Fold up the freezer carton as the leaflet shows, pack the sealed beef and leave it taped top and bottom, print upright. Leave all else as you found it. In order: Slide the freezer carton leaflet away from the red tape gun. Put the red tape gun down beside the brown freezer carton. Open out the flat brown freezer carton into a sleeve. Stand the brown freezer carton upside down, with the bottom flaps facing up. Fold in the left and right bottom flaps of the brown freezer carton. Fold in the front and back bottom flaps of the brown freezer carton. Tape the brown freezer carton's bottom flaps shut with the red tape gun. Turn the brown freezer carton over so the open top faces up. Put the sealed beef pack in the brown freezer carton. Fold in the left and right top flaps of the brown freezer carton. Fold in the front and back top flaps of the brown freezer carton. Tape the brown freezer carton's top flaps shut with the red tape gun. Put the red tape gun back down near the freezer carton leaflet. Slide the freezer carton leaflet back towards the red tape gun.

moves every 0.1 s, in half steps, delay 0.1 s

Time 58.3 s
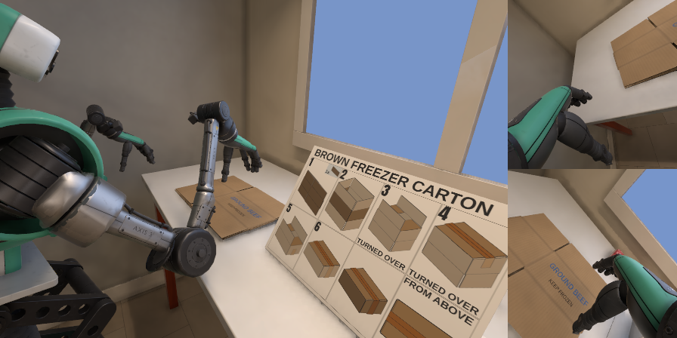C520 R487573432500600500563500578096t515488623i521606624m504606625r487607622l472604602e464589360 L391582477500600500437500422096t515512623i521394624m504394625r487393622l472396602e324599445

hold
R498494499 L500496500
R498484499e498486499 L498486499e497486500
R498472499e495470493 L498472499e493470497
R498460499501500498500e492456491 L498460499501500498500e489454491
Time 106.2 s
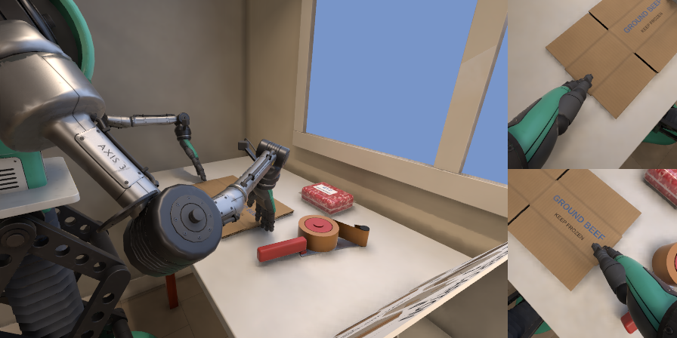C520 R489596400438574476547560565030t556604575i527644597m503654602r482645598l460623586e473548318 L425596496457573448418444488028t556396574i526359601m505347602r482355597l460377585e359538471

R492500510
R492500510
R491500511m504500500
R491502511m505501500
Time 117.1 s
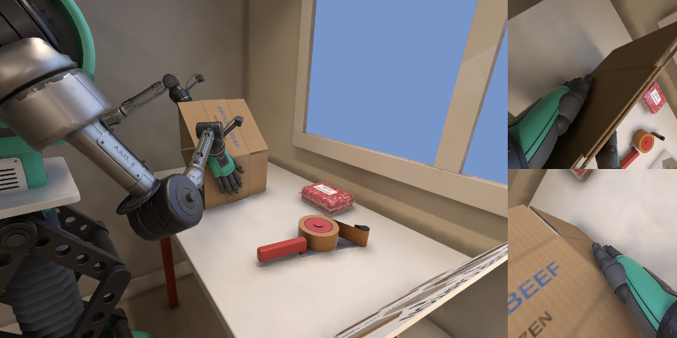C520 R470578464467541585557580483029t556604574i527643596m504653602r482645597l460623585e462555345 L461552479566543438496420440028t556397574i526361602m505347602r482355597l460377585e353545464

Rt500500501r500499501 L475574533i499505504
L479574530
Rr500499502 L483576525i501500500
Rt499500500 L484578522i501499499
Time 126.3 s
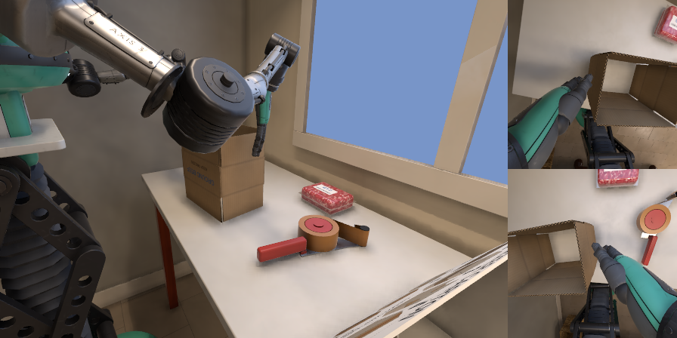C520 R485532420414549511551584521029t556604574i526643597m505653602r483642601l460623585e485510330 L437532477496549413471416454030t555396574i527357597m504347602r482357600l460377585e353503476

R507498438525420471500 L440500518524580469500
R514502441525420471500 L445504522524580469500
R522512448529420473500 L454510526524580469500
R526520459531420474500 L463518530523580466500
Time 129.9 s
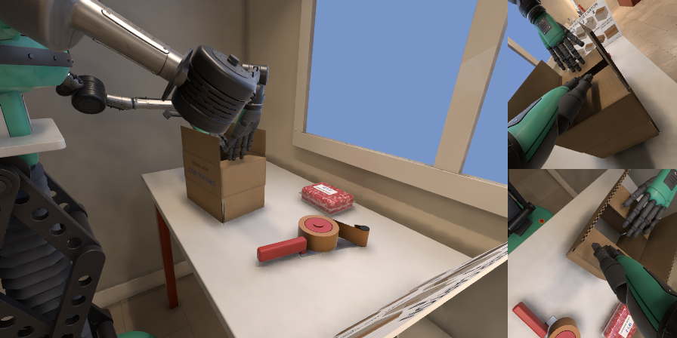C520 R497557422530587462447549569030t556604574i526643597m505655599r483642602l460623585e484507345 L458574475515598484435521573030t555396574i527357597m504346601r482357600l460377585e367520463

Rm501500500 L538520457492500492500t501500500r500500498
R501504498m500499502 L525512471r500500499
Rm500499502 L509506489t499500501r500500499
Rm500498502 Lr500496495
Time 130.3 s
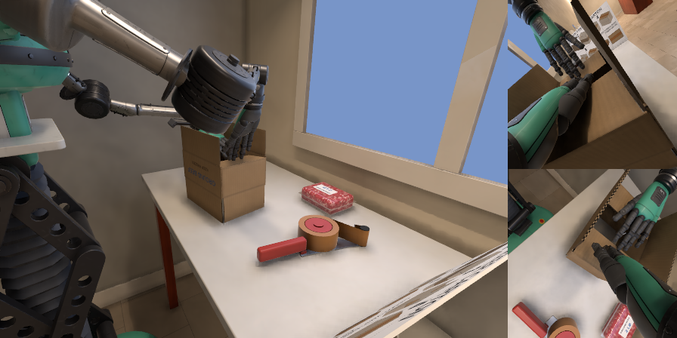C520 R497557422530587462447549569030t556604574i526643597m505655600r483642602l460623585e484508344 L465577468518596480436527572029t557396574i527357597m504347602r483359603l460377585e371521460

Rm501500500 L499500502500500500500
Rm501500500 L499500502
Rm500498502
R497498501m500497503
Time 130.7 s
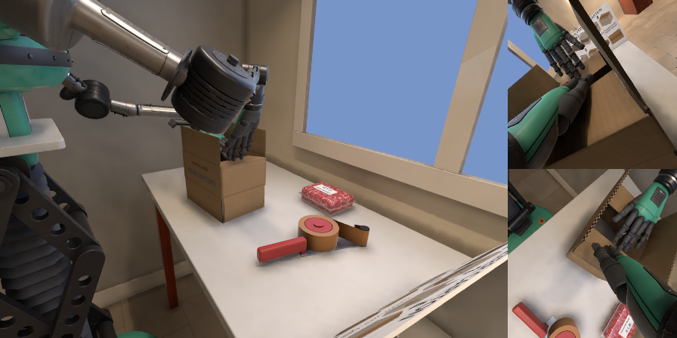C520 R497557422530587462447549569030t556604574i526643597m505655600r483642602l460623585e484508344 L465577468518596479436528572029t555396574i527357597m504347602r483358601l460377585e371521460

R476472520510502508500
R452444541524506515500
R445448522543512516500
R450476485555520514500
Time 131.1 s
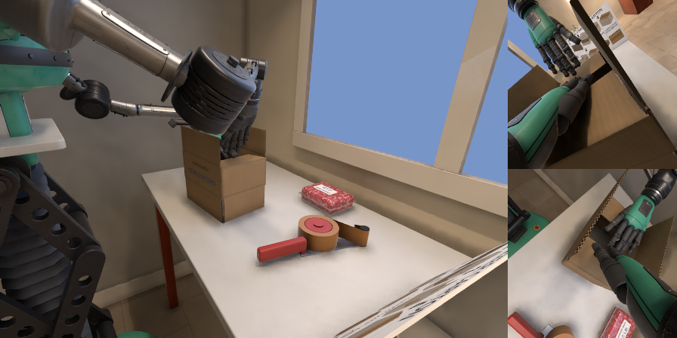C520 R490550428523593472446536576029t556604574i526643596m504653603r483642601l460623585e484510341 L465577468519596479436528572030t555396574i527357597m504345600r483358601l460377585e371521460

R458498454560526512500m500501499 Lt500500501m501502503
R460506444561530510500
R460512444561530510500 Lt499500501m501503504
R462514447563528511500 Lt498500501m501502503
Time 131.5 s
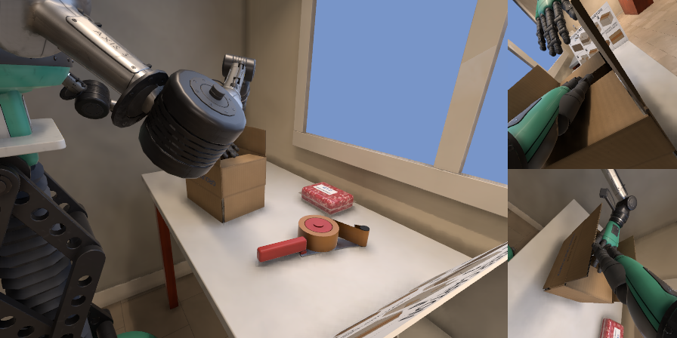C520 R481549421514598510461496592029t556604574i526643596m504653602r483642601l460623585e477518310 L465577468519596479436528571030t556396574i527357597m504345600r483358601l460377585e371521460

R461514449563528509500e424498351 Lt496499501m501503503
R461516449562528509500e416490369 Lt499500501
R467526456553524507500 Lm501504503
R477540467543520505500 Lt501501501m501503503
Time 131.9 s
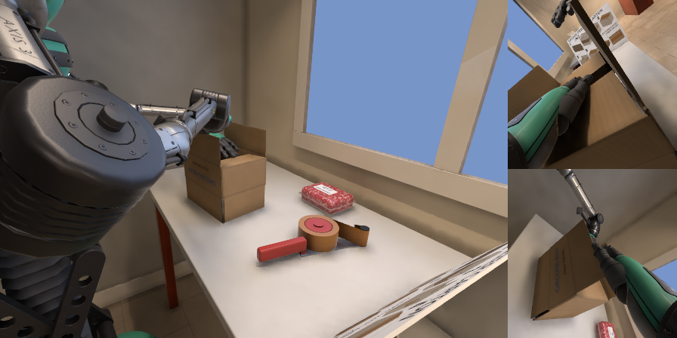C520 R473551413513586549480454587029t556604574i526643596m504654602r483642601l460623585e461516284 L465577468519596479436528571030t555396575i527357597m504346601r483358601l460377585e371522460

R494552484525512502500 Lt501501500
R506554500 Lm501503504
R523538518495502507500 Lt501500500
R533522529489500515500 Lt501500500
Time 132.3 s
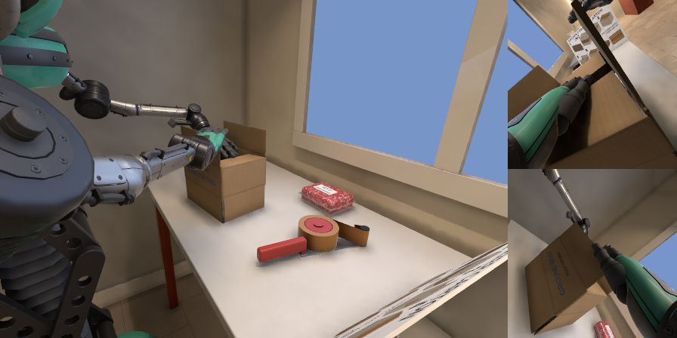C520 R472560411516578561487441579029t556604574i527643596m504654602r483642601l460623585e461516283 L465577468519596479436528571030t554396575i527357597m505346601r483358601l460377585e371522460

R539518532483500521500r500502497
R543518531481500520500i500501500m500499501r500499500 Lt501500500m500503503
R530516521485500515500i499500500r500499500
Ri498499502r500503496 Lt502501500
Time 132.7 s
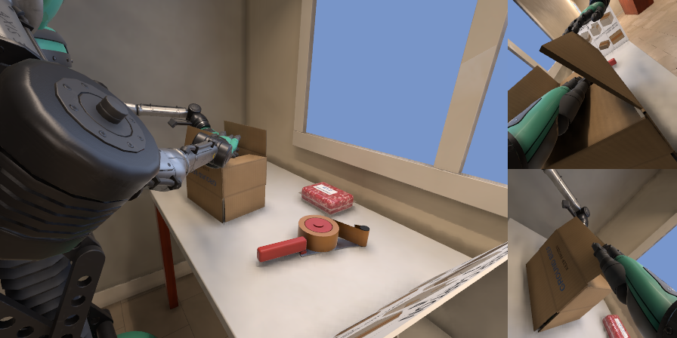C520 R479563417505584553495447585032t556604574i528646594m505657598r483641602l460623585e470515291 L465577468519596479436528571029t555396574i527357597m504347602r483358601l460377585e371521460

R504508502i498497504
hold
Ri497497504m500496505r499504495 L496504505
R504510502 L469496537
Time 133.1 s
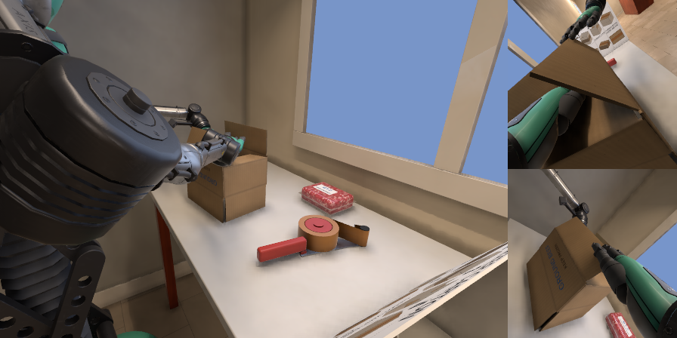C520 R479563417504585553495447585031t556604574i528645595m504656598r483642602l460623585e470515291 L465577468519596479436528571029t556396574i527357597m504347602r483358601l460377585e371521460

R507514503494500504500m500496505 L438488576
R507516505i497497503m500495506 L419482600m501501502
R507518503492502503500 L418478607t500500501m500498498
R507520503491502505500i496496505 L428462604r499499498
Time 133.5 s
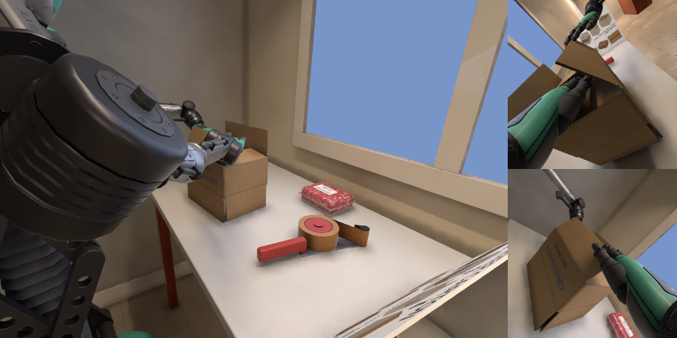C520 R480564418503585552496448585032t556604574i528646594m504656598r483642601l460623585e471515292 L452574482519596480436528572030t557397574i527357597m505347603r483356599l460377585e365518465

R508522501i496494506m500494507 L442442597m499500500r499499498
R509524499491500505500i496494507m501494508 L463420582499494502500t499499500r499497496e487454536
R509524499490500504500i496493507 L482410564498484504500
R507526499i496494507m502493509 L516428513500466506500
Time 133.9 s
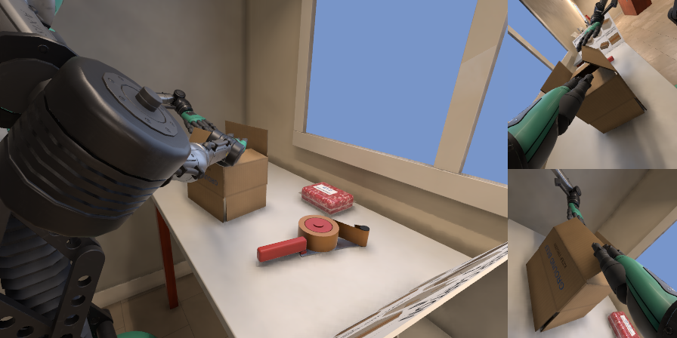C520 R481565419501586551497449586032t556604574i527646594m503658597r483642601l460623585e472515294 L442561501519596480434528570030t556396575i527357597m504346602r482358601l460377585e362509472

R507524499490500502500i496493508m502491511 L547454461498448506500t499499500
R506522496491500505500m502491510 L565472423497436507500t501500500r500497496
R504520495491500505500i497493507m503492510 L570474412496430505500
R502520496492500503500m504492508 L572474407496430505500t499500500r500498497
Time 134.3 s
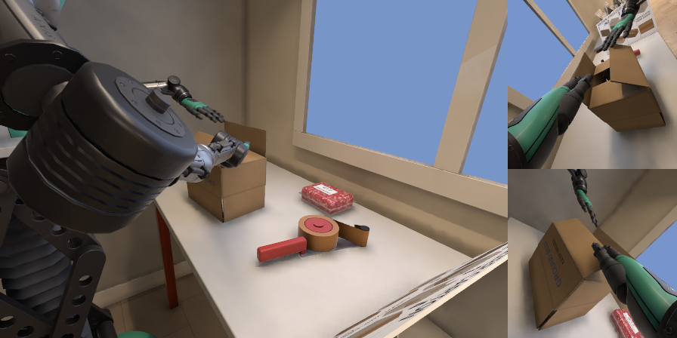C520 R482567420499587549499451587029t556604574i525643597m502653603r482642601l460623585e472516295 L451552494520597486411524540030t556396574i527357597m504346602r482358601l460377585e349514469

R503520499492500503500 L572476407497432503500t501500500r500497497
R503520499m505494507 L574476407497432503500t499500500r500497496
R503520499493500501500i498497504r500499500 L576476408497432503500r500497496
R503518499492498503500m505495505r500503496 L569484414497436503500
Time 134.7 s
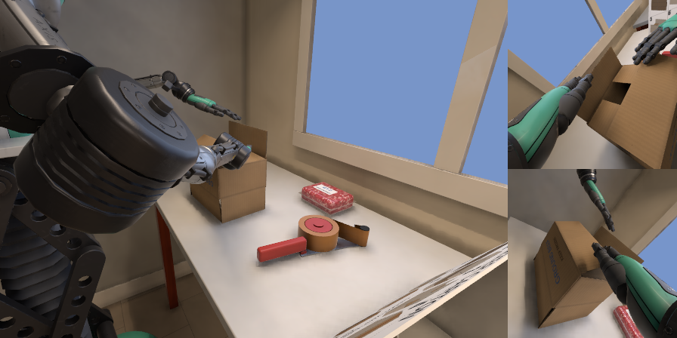C520 R483569420497588547500453588027t556604574i526641599m503651605r482642601l460623585e472516296 L465547475521598494402520492030t556396574i527357597m504346602r483357600l460377585e351519466

R503518499m505496503 L555500421499442502500r499497496
R500516500495500502500m505498501 L532520440499460502500
R498516499495500502500i499500500m503500499 L510536465500482500500
R498514499495500502500m503501498 L495536485r500497496
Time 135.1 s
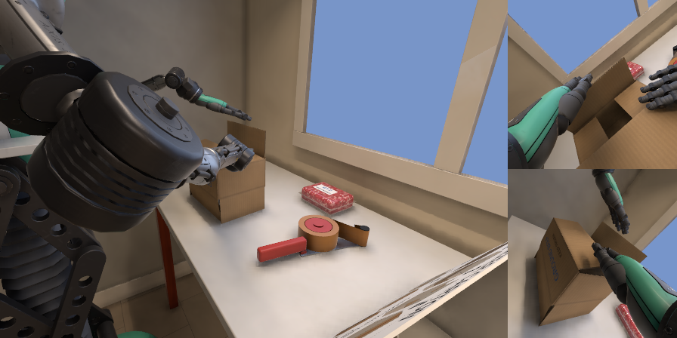C520 R483571420495589545501455589025t556604574i526640601m505648608r483642601l460623585e472517298 L474548462520598499410518459030t555396574i527357597m504346602r482357600l460377585e359527457

Ri499501499m502501497
Ri499499501m502502496 L498504499r500500499
Ri500499501m501502495 Lr500499498
Ri500499501m501502495
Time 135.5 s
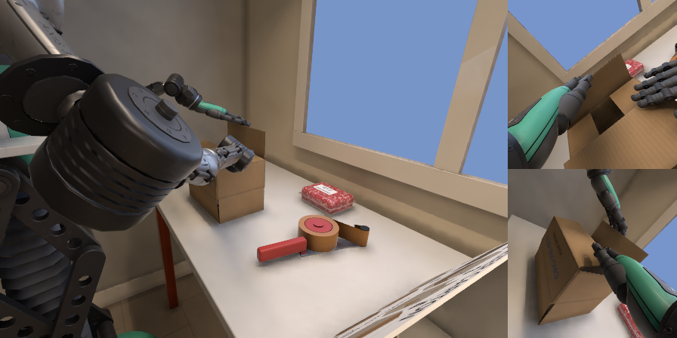C520 R483572421494589545501456590026t556604574i526641600m506649607r483642601l460623585e472517298 L473552461520598500411519459030t555396574i527357597m504346602r483357600l460377585e358528456

Ri500499500m500501495 L495510491501504498500
Ri500499500m498503497 L488520477504510495500r500498497
Ri501499501m498503499 L476532468508510492500r500498497
Ri501498503m498502500 L466540466509506489500r501499497
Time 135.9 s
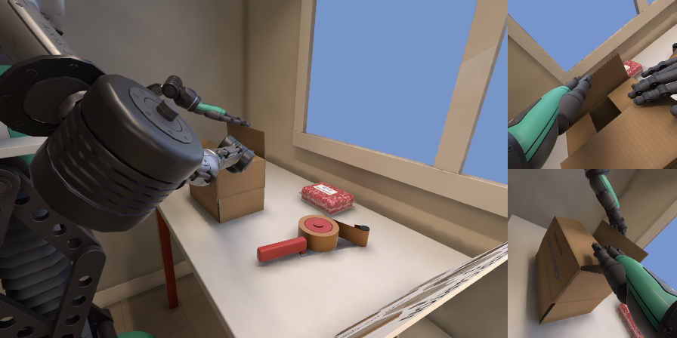C520 R483572420494589544501456590029t556604574i526644596m506652602r483642601l460623585e472517298 L472554459524597502410523463030t555396574i527357597m504346602r481355598l460376584e354529455

Ri501499502 L464548467507502488500r502500498
R501504498i500497503 L466556473506502490500r502500498l501502502
Ri500497504 L473562478508502490500r502500498l501502503
L477568482508502492500r502499497
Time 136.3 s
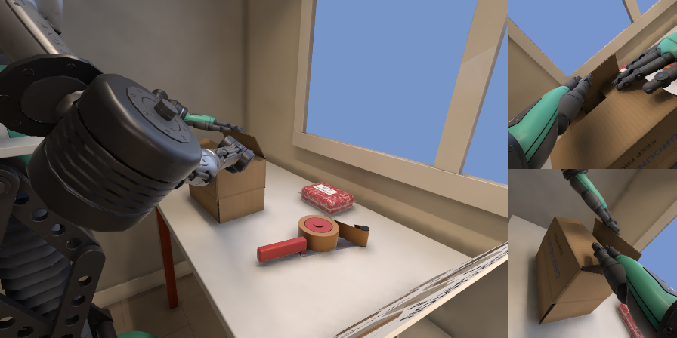C520 R483572420494589545501455589030t556604574i527645595m504653602r483642601l460623585e472517298 L465561453534593509413535466030t555396574i526355595m504346602r481353596l460376583e342532448

R501482492497502501500i500496505 L487564486505502493500i501502502r502499496l501503503
R502448479497508501500i500495505e492486468 L493556491503500497500i501502502r501498495l501503503
R515434459498510499500e498466449 L494548493501500498500i501502503
R535438439r498508490 L492552494500500500500t501500500i500503504m500501501r499502503l500503504
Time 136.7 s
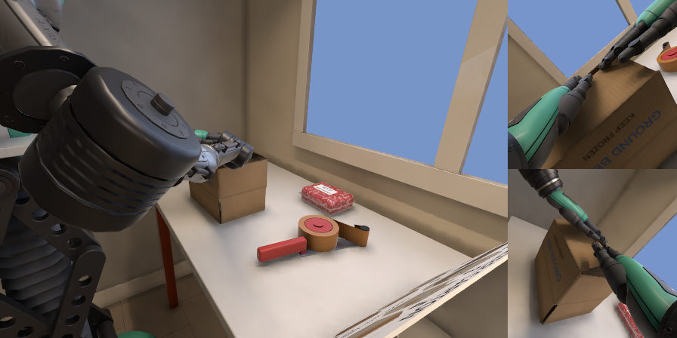C520 R483567417495590543505458590028t556604574i527642599m504653602r485635608l460623585e472514293 L464570451541590514416544469031t555396574i527354593m504345600r483352592l461375582e338534441

R545454424i500502498 L493556497500500500500i500504505m500501501r499502504
R547468418r499504495 L498550499503500499500t499500501i500505506m500501501r499502504l499503504
R536478439i500502498 L497542501t500501502r500502503l500504505
R518490473i500501499r500499500 L497530501i500505506l500504505
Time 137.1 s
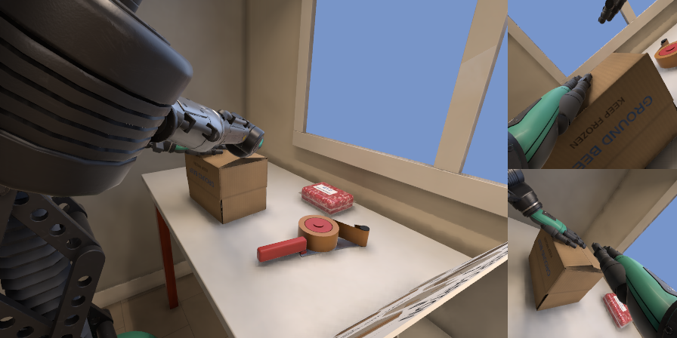C520 R492557402497590544506456590029t556604574i527643598m504653602r482643601l460623585e475498281 L463578451544588516417547470029t554395573i527355595m504346601r482354596l460376584e337536435

Lt502502503
R501500503r500503496
Lt502502503i500503503l500504503
Lt501502503l501504503
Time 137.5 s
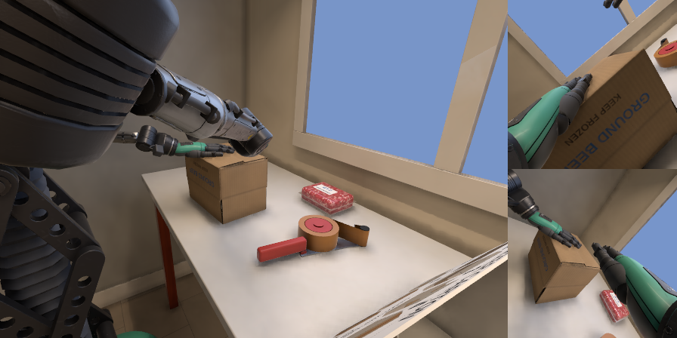C520 R493556400497590544506456590029t556604574i527643597m504653602r483640603l460623585e474497280 L463578450545588515417547470028t555395574i527357598m504346602r482355597l460378587e337537435

Rt502499501i500499501 Lt502503503l500502502
Rt517483510i498492509m500495505r500503496 Ll500501501
Rt522456528i496479519m500483514r501493506l501497503 Lt503503502i500502502
Rt503427543i495471522m500467520r503483513l504495507 Lt502502502l500501501
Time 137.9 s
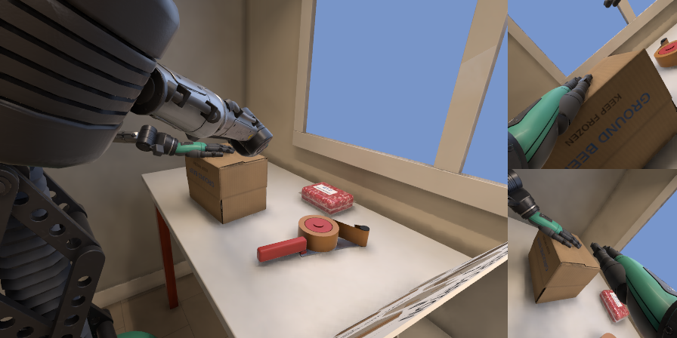C520 R493556400497590544506456590034t566595580i526639602m504650605r483641602l460623585e474497280 L463578451544588515417547470029t555396574i527357598m504347602r482355597l460379587e337536436

Rt461411541i496472517m500466516r504471517l508488512
Rt441425523i498482509m500471509l509487512 Lt501501502i499502502
Rt457456505 Lt502502502l500501501
Rt481479497r501495500l503496503 Li499501502
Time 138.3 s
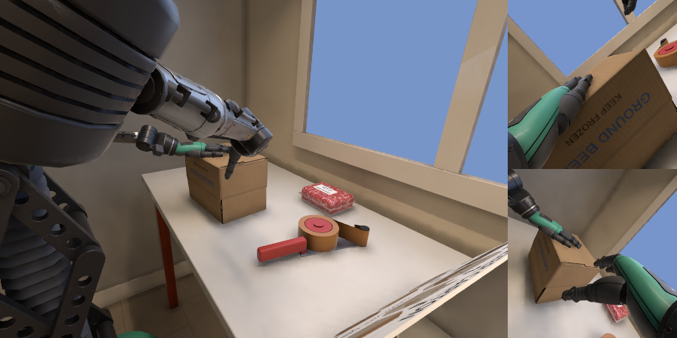C520 R493556400497590544506456590094t530500626i521608623m504610625r487611621l469610598e474497280 L463578450545588515417547470029t555396574i527357597m504347602r482355597l460378586e337536436

Rt494492498r501496501l502496503 Ll500500501
R504502502498500499500t493503501i500495502m500498500r500495501l502496503 Lt503502502i500502502
R524526484489490485500t494511501i500488502m500493500r500491500l502493504 Li499503503l500500501
R553556462476478464500t496511501i500484501m500488500r500488500l501490505 Ll500500499
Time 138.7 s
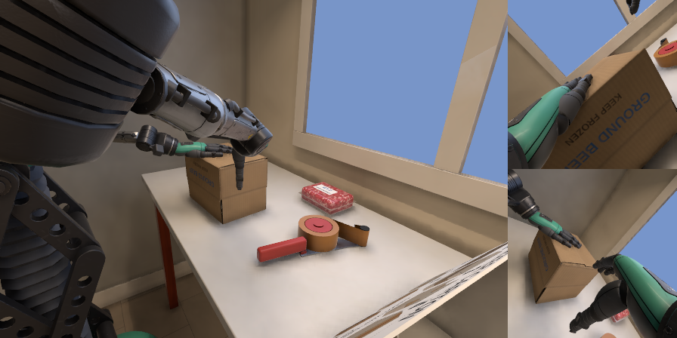C520 R493557400497590543505457590096t517491624i521604625m504605625r488606622l472604602e475498281 L463578450544588515417547470029t555396574i527357597m504346602r483355597l460377586e337536436

R572576448468470452500t499511500m500488500r500489500 Li500502501l500500499
R577580446467468449500t500509500i500493500m500488500r500488500l500495503 Lt503502502
R575580445467468449500t500503500i500496500m500495500r500495500l500494503
R574578447469470450500t500503500m500495500r500496500l500493503 Lt503502501i500503503
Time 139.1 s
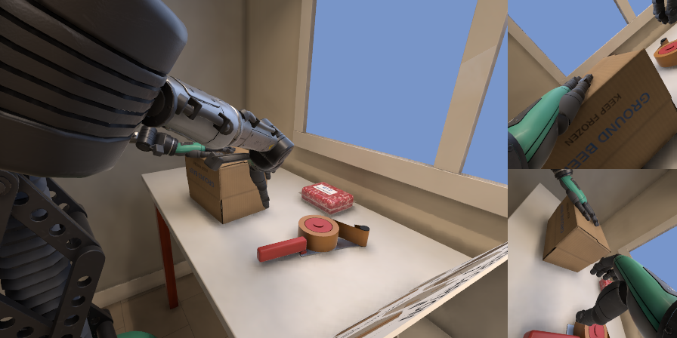C520 R508572388521595525474481595069t515505625i521588626m504590625r488590622l472596607e475501283 L463578450544588515417547470030t556396575i526357597m504346602r482355597l460378586e337537436

R552554463477478467500t500504500i500498500m500499500r500498500 Lt502502501i500502503
R523524486489490485500t500499500i500500499r500499500l500499500 Ll500499498
Rt500501500i500499500m500499500r500499500l500499500 Lr499501501
Rt500510500i500494500m500496500r500499500 Lt502501502i500501502l499499498
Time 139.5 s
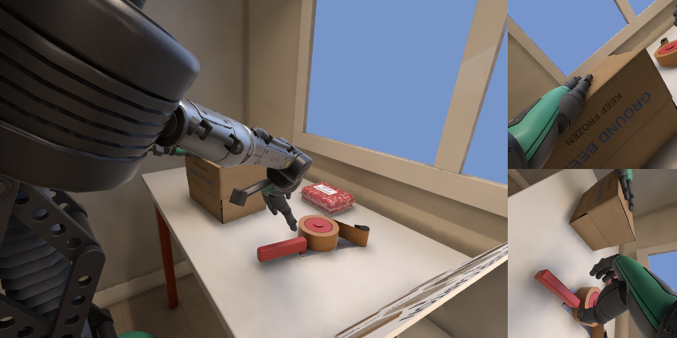C520 R517581381537591516460500592066t515506625i521586625m505588625r488588622l472588610e475503285 L463578451544588515417547470030t555396574i527357597m505346602r483355597l461378586e337536436

R500502500t500502500i500499501m499497500r500497500l500500499 Lt504502501l499499497
R501528498t500505500i500495500m499495500r500492500l500496499 Lt502502501i499501501l499499496
R503560497t500503500i500495500m500495500r500495500l499495499 Li500501500m500501501l499498495
R503578497t500502500i500496500m500495500r500495500 Lt502502502l499498495
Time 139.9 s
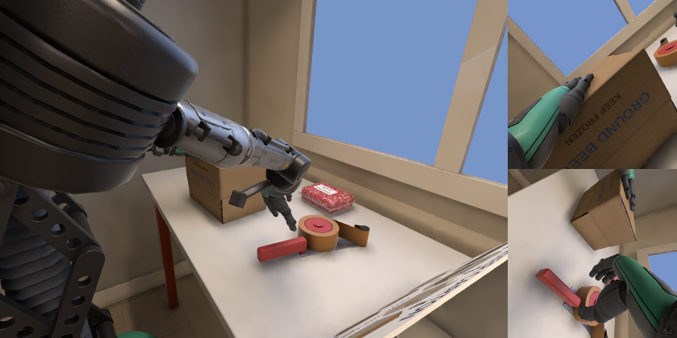C520 R517585381537591516460500592056t515512625i521581626m504584626r488583622l473582611e474506287 L463578450544588515417547470031t558397574i526356597m504346601r481355597l460377585e337537435

R504576500500502500500t500503500i500497500m500495500r500496500 Lt498500502i501502502r501501502l500500501
R502568501m500499500 L497518503t499501502
R500560500t501510498i500494499m500498499 Li500502503m500502502l501501502
R501540498t500502500i500499500m500499500 Lt501501502i500503503l501501502
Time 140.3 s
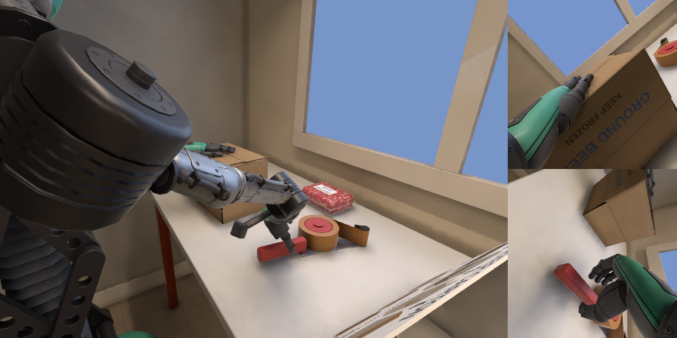C520 R518600380537591516461500592048t515515625i521577626m504579626r488578622l472580609e471514292 L463578451544588515417547470030t555396574i527356596m505346601r482354597l460376584e337536436

R501518498i500501500 Lt500501502i499502503
Rm500499500 Li499502503m499502503r500502502l500501501
Lt501501501m500502503
hold
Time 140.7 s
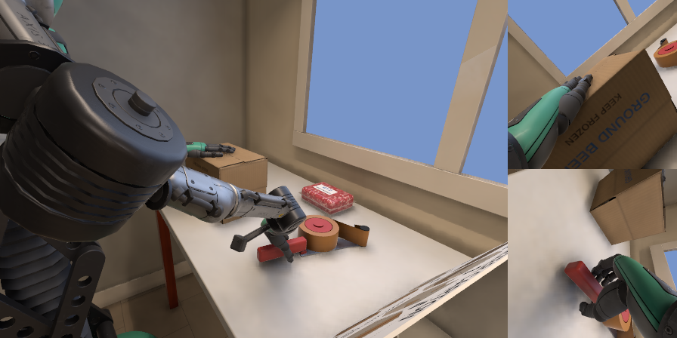C520 R518604380537591516461500592045t515517625i521577625m504578625r488578622l472580609e471516293 L463578450544588515417547470030t554396575i527356597m504346602r482355597l460377585e337536436

Lt502502501i500501501m500502502r501501501
R503500503
Lt502501502
Lt504502501
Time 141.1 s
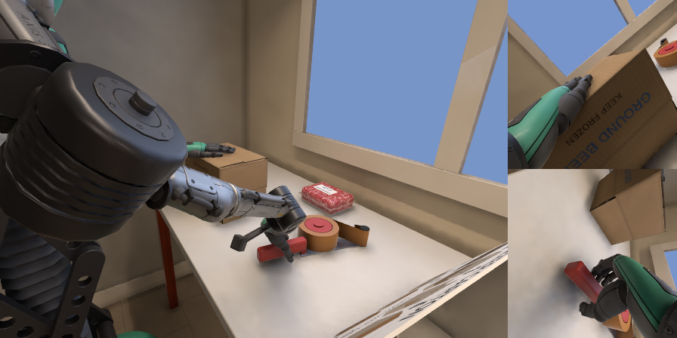C520 R518604380537591516461500592045t515517625i521577625m504577625r488578622l472580609e471516293 L463578451544588514417547470030t554396574i527356597m505347602r483355597l460377585e337536436

R502502501 Li499502502l500500501
Lt501501502r500502502
Lt501501502m499502502
Rt500506499i500495500m500496500r500495500l500496500 Lt502501502l500501500
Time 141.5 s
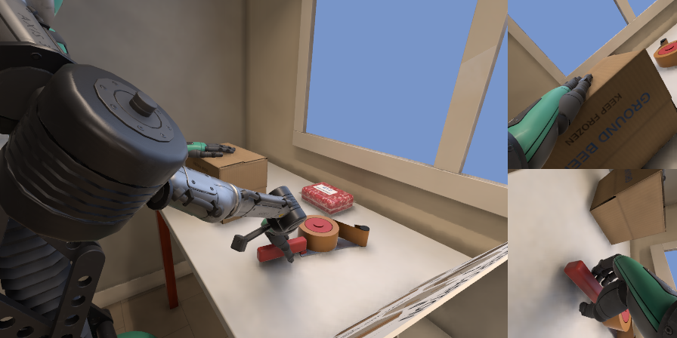C520 R518604380537591516461500592045t515517625i521577625m504577625r488578622l472580609e471516293 L463578450544588514417547470029t555396574i526357597m504347602r482355597l460377585e337536436

Rm500495500
Rt500506500i500495500r500495500l500496500 Lt503502501l500501500
Ri500495500m500495500r500495500l500496500 Lt502502502l500499500
Rt500503500i500495500m500495500r500495500l501495500 Lt502502502m500502502l500501501
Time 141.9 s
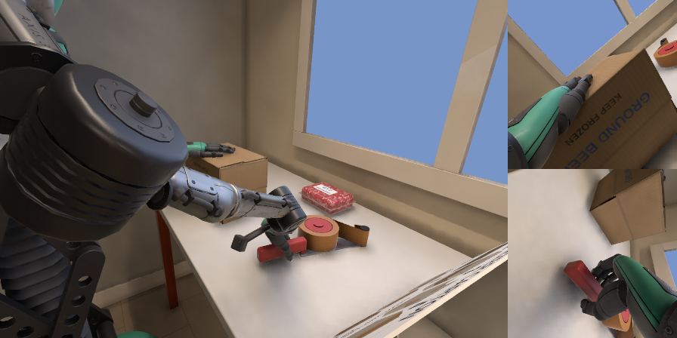C520 R518604380537591516461500592033t515523625i521571625m504572625r488572622l472575609e471516293 L463578451544588514417547470029t555396574i526357597m504347602r483355597l460377585e337536436

Rt500504500i500495500m500495500r500495500l501495500 Li500502502l500500501
Rt500505500i500495500m500495500r500495500l500495500 Ll500500499
Ri500497500m500495500r500495500l500495500 Li500501501m500502503
Rt500505500i500501500m500495500r500494500l500495500
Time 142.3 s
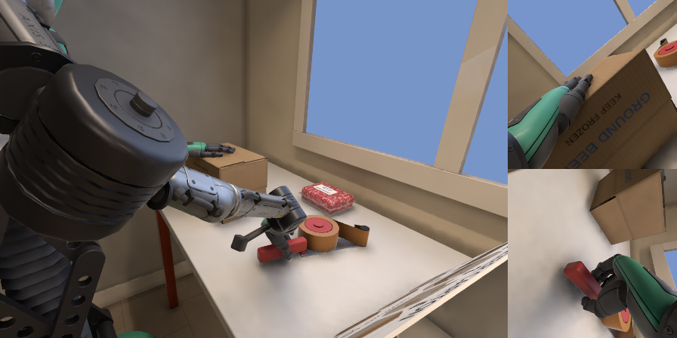C520 R518604380537591516461500592022t515528625i521565626m504565625r488565622l472568609e471516293 L463578451544588514417547470029t556396574i527357597m504347602r483355597l460377586e337536436

Rt500505500i500502500m500495500r500494500l500495500 Lr499501502
Rt500500499i500499500m500499500r500499500l500494500 Lm500502502
Rt500506498i500494499m500499499r500497499
Rt501514496i500491498m500497498r500496499 Lr500504504
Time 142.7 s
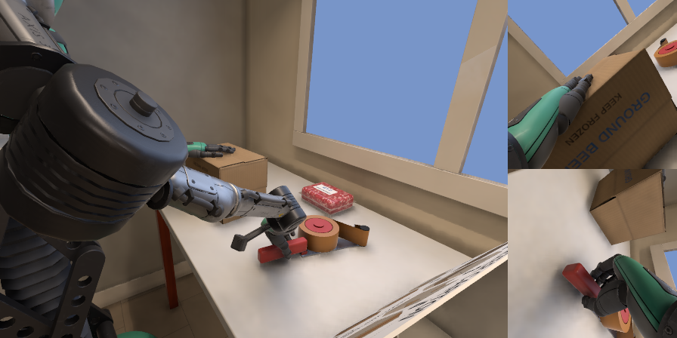C520 R518604380537591516461500592020t515529624i521564625m504564626r488563622l472561609e471516293 L463578451544588515417547470029t556396575i527357597m504347602r482355598l460378586e337536436

Rt502519494i500490497m500495498r500496499 Lt502501501l499499498
Ll499499497
Rr500495498 Lr500500499l499499497
Rm501495498 Lt502501501i501501501r500501500l500499496
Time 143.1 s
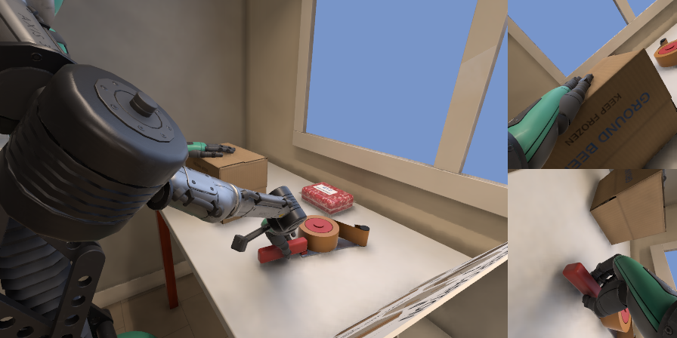C520 R518604380537591516461500592017t515531624i521563625m504563625r487563622l472561609e471516293 L463578450544588515417547470029t556396574i526357597m504347602r482356598l460378586e337536436

Lr500501500
Lm500501502r500501502l500499497
R501484503499500502500 Lt500501502r501502502l500501501
R505442504498500504500 Lm500502502r501502502l500501502
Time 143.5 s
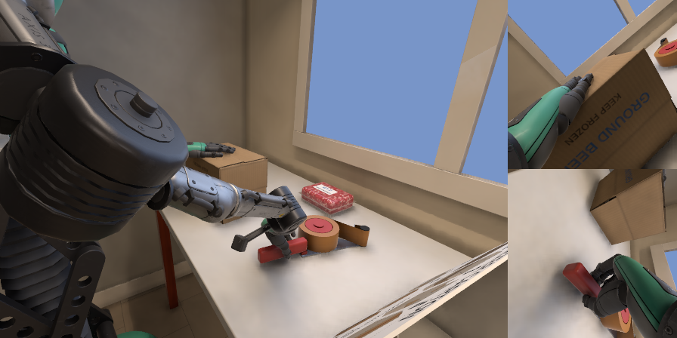C520 R518603380537592516461500592017t516531624i521563625m504563625r487563622l472561609e471515293 L463578450544588515417547470030t557396574i527356596m504346602r482355597l460377583e337536436

R512404507498500506500e531444474 Li500501502r500501501l501502503
R517390507499498508500 Lt501502501m500501501
R518390508501496509500 Ll500500501
R524390510502494512500 Lt501501501i500500501r500501502
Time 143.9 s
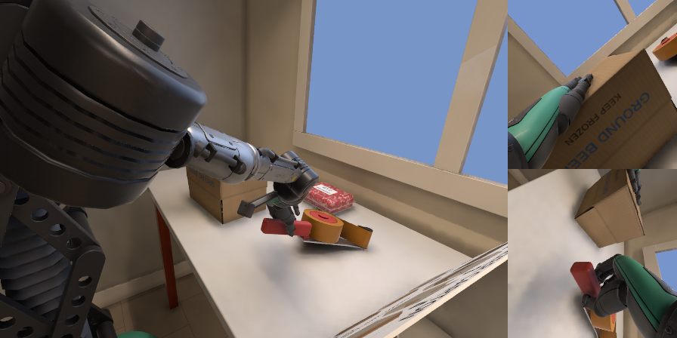C520 R520583381532594515459499591017t516531624i521563625m505563625r487563622l472561609e476505288 L463578451544588515417547470029t555396574i527356597m505347603r482355597l461378585e337536436

R529390512503494512500 Lt501501502l500501501
R536394513509492515500t500517495r501495498 Lt502501502m500501500l500499500
R541400515514490519500i499490497m500492497r501498499 Li500501501m500501499r500500501
R551410519521492522500 Lt502502501r501501501
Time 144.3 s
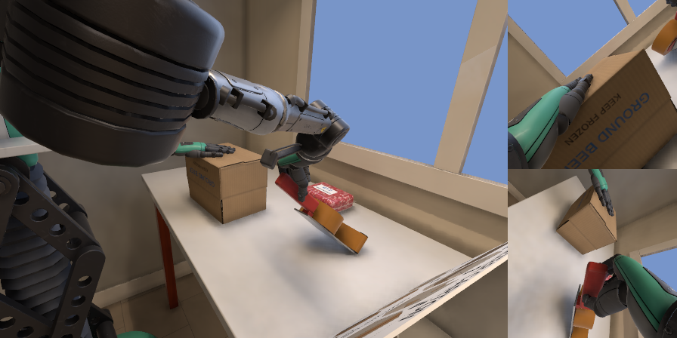C520 R527561384521595521455490589018t516531624i521563625m505565626r488558620l472561609e480500290 L463578450545588515417547470029t556396574i526357598m504347603r482355598l460377585e337537435

R555416523524496525500 Lt501501501m501500499r501503503
R556414521526504526500 Lm501500498r501505505
R547420518521508522500e519494532 Li500500499m500499497r500500499
R527452509512506512500i499492498 Lt501501501m500498496
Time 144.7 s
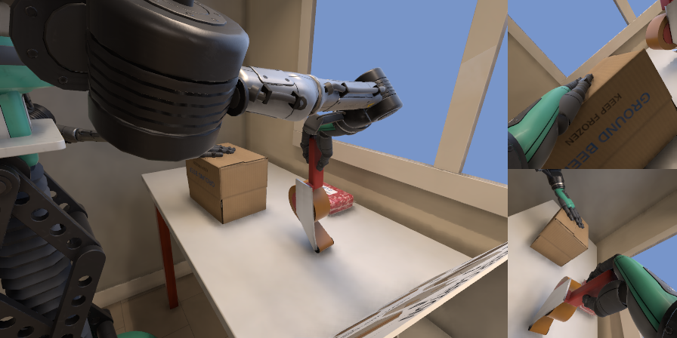C520 R537544388505593537459468585018t516531624i521563625m505565626r488559621l472561609e484501298 L463578451545588515417548470029t556396575i527357598m504347603r483357599l460377585e337537435

Li500500498m500497494r500499498
R500498500 Li500500498m500496493r500500498
R500498500 Lt501501501i500500498m500496492r500500498
R502500501t500513496i500493498m500494498 Li500499497m500497495r500500498
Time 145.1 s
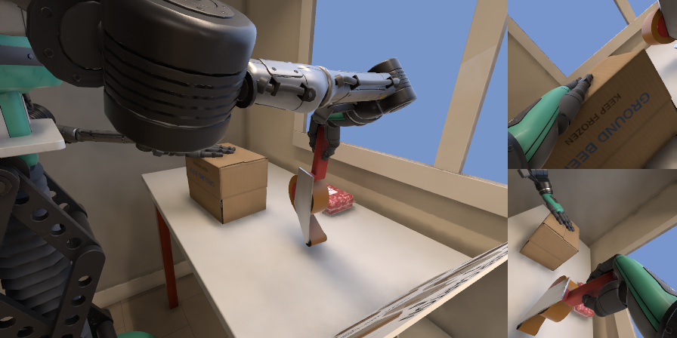C520 R537542388504592539460466585018t516531624i520563625m504564626r488559621l472561609e484501298 L463578450545588515417547470031t556396574i527356597m504344599r482355598l460377585e337536435

R501510503t499511497i500494498m500495498 Li500499497m500500499r500503501l500502502
R501522503t499509498i500495498r500501501 Li500501498m500503504r500502500l500502502
R503530503t499508498i500496499 Li500501500m500503505r500499497l500502501
R506532502t499507498i500497499 Li500500502r500497496l500501500
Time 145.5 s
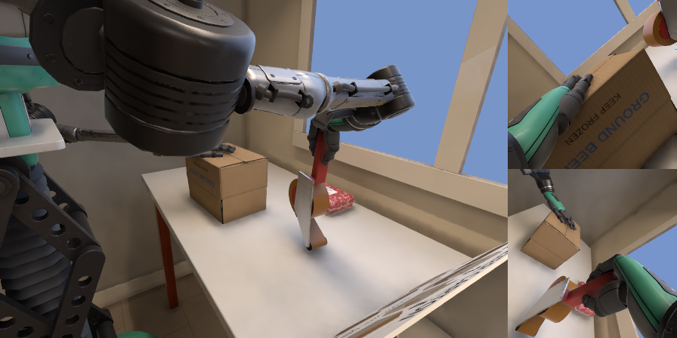C520 R538546389504592539460466585019t516530625i521563625m504564626r488560621l472561609e484503300 L463578450544589515417546470030t556396574i527357594m504345600r482355595l460377585e337536436

R509528504t499507498m500496498r500499500 Li500498500r500501502
R510524506 Li500501503m500501501r500499501l500500501
R509532504t499506499 Lt500501502m500501500r500500502l500499500
R506534502i500498500m500497499 Lm500501501r500499500l500501501
